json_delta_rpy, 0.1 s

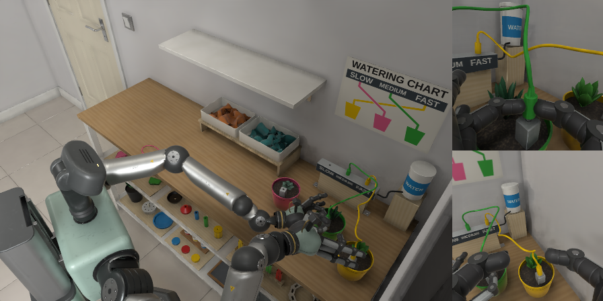R 618 -437 293, 97 -13 -23, -13 -99 0, 36, tips 0 -28 129, 23 103 129, 0 26 131, -23 102 129. L 738 -324 126, 87 -49 -1, -49 -87 0, 8, tips 0 16 130, 23 -77 145, 0 -10 131, -23 -78 145. Base. Camera 86 -764 1107, 38 63 -68, 85 -53 -3

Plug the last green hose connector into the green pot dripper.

{"left": {"position": {"x": 0.0, "y": -0.1, "z": -1.7}, "grip": 0.00}}
